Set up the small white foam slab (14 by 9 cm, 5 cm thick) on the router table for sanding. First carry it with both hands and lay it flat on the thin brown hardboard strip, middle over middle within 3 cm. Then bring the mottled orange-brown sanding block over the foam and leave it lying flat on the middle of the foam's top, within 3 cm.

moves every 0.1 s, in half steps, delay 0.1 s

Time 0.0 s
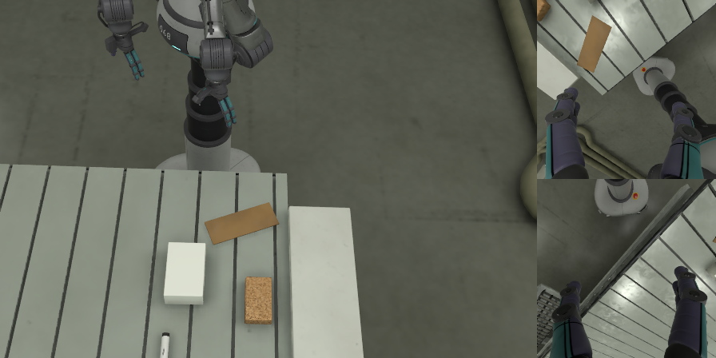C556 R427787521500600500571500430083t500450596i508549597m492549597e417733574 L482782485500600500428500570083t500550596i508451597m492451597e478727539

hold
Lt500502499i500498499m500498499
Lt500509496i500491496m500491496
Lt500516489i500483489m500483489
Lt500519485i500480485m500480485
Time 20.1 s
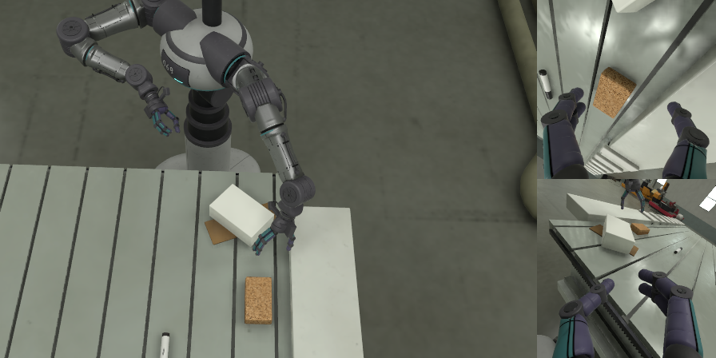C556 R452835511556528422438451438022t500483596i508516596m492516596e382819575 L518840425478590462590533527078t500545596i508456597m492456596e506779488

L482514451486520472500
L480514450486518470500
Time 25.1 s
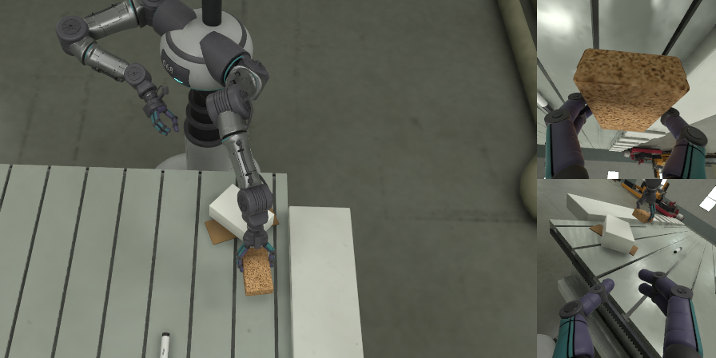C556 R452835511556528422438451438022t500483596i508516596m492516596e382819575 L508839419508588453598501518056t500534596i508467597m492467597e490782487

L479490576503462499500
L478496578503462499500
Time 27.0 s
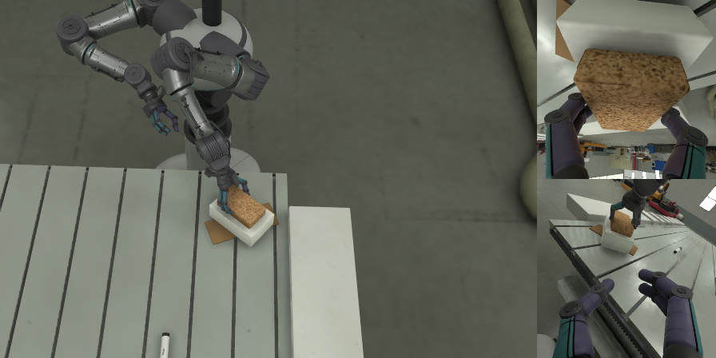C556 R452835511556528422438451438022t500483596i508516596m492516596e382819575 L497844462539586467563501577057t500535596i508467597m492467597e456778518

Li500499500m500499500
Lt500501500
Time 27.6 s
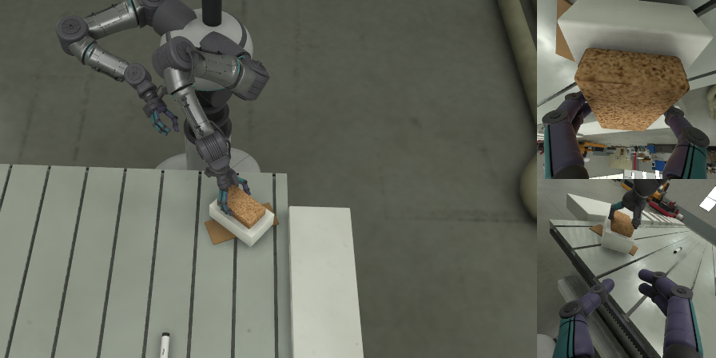C556 R452835511556528422438451438022t500483596i508516596m492516596e382819575 L497843462539586467563501577069t500541596i508461597m492461597e457777519

L476458516502500501500t500508500i500491499m500491500e524458536
L461448520t500505500i500495500m500495500e539446547
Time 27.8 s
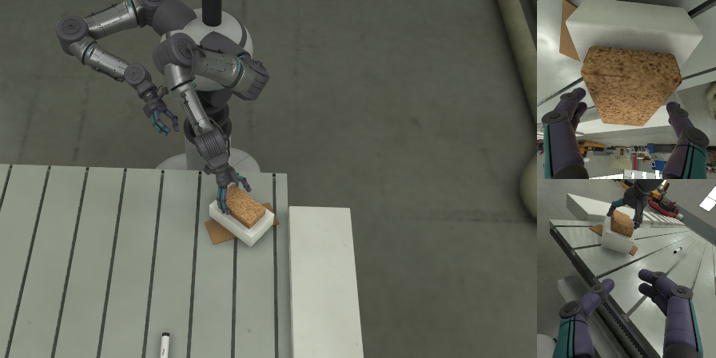C556 R452835511556528422438451438022t500483596i508516596m492516596e382819575 L496841463539586467563501577079t500546596i508455597m492455597e457776520

L445446522e541448552
L432448521498500499500e534462547
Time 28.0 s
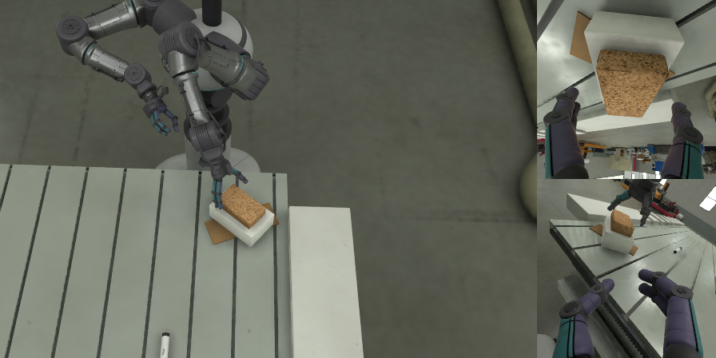C556 R452835511556528422438451438022t500483596i508516596m492516596e382819575 L492835465538587468563501577083t500550596i508451597m492450597e461770525

L431456519e524476536
L437466517e516486524
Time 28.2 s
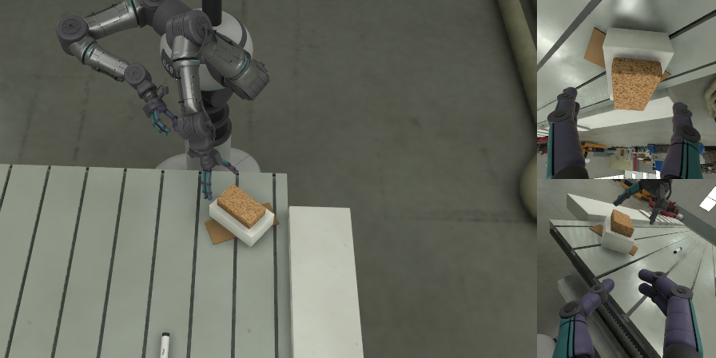C556 R452835511556528422438451438022t500483596i508516596m492516596e382819575 L483828468539586467563501577083t500551596i508450597m492450597e466764532

L446476514e509492515
L457484510e505496509
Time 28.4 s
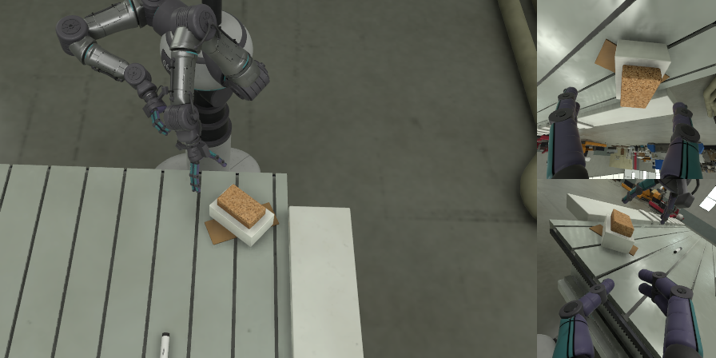C556 R452835511556528422438451438022t500483596i508516596m492516596e382819575 L478826470539586467563501577083t500551596i508450597m492450597e467764533

L476490505e501498503
hold
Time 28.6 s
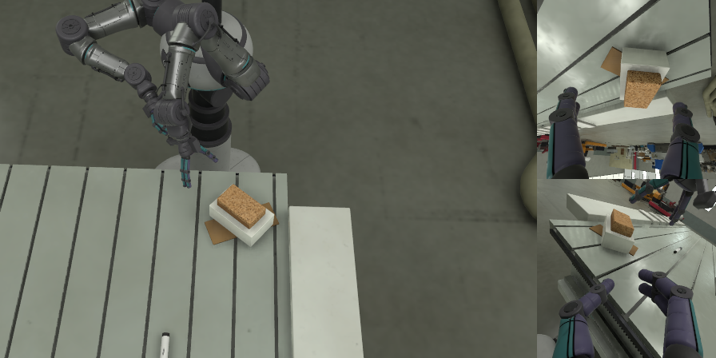C556 R452835511556528422438451438022t500483596i508516596m492516596e382819575 L473824471539586467563501577083t500551596i508450597m492450597e468763534

L499500502
hold
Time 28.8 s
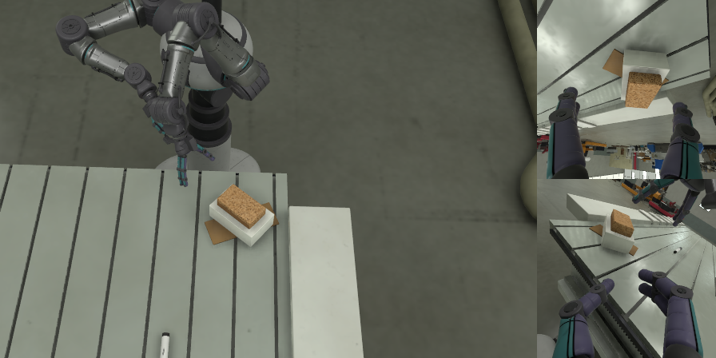C556 R452835511556528422438451438022t500483596i508516596m492516596e382819575 L472823471539586467563501577083t500551596i508450597m492450597e468763534

L500500500
hold
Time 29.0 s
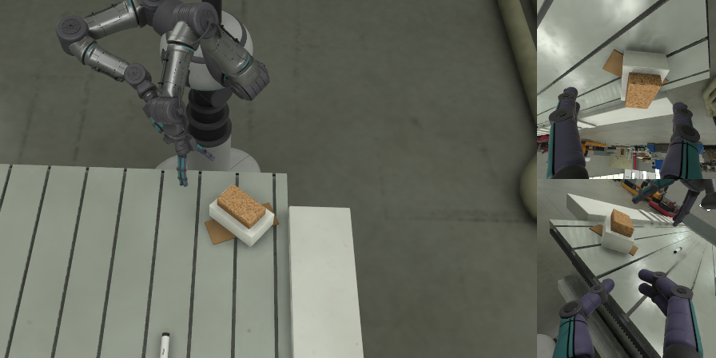C556 R452835511556528422438451438022t500483596i508516596m492516596e382819575 L472824471539586467563501577083t500551596i508450597m492450597e468763534

hold
hold
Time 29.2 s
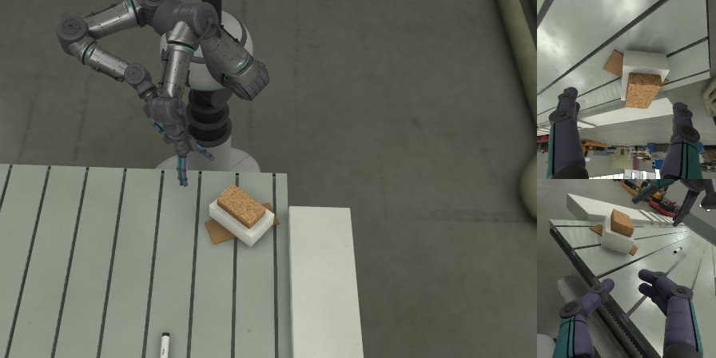C556 R452835511556528422438451438022t500483596i508516596m492516596e382819575 L472824471539586467563501577083t500551596i508450597m492450597e468763534

hold
hold
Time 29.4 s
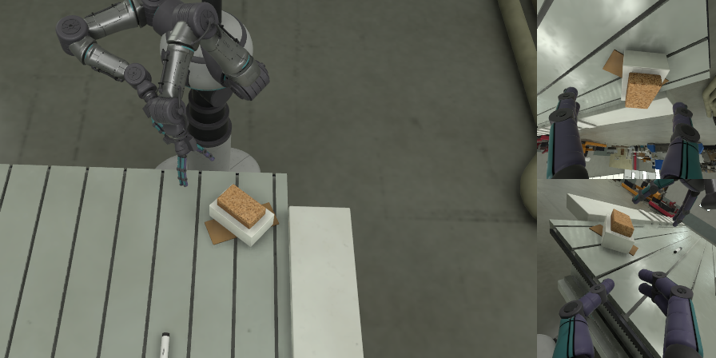C556 R452835511556528422438451438022t500483596i508516596m492516596e382819575 L472824471539586467563501577083t500551596i508450597m492450597e468763534

hold
hold
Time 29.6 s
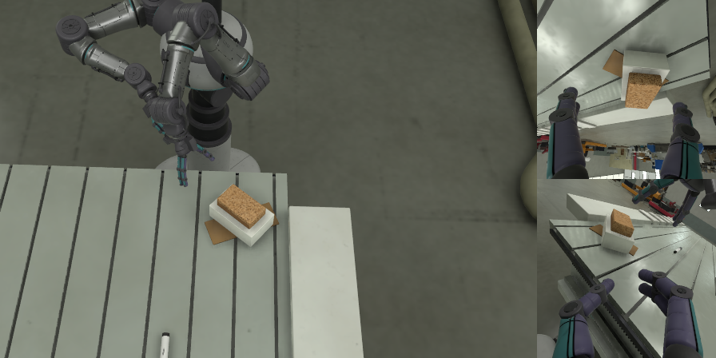C556 R452835511556528422438451438022t500483596i508516596m492516596e382819575 L472824471539586467563501577083t500551596i508450597m492450597e468763534

done
